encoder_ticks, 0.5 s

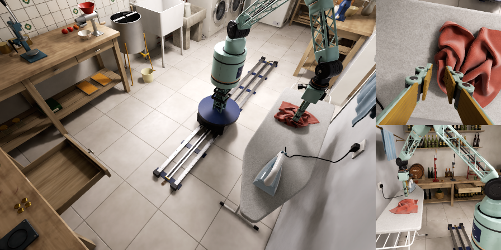R joints 34 42 95 0 44 -34, 713 -455 985, 0 1 -100, 0 100 1, 29. Torso joints 154. Base. Camera 631 -1543 1864, -37 53 -76, 81 59 2
2432,2525,3127,2051,2545,1661,29,154,0,0,2048

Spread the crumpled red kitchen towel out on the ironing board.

2432,2566,3142,2051,2487,1661,29,154,0,0,2048
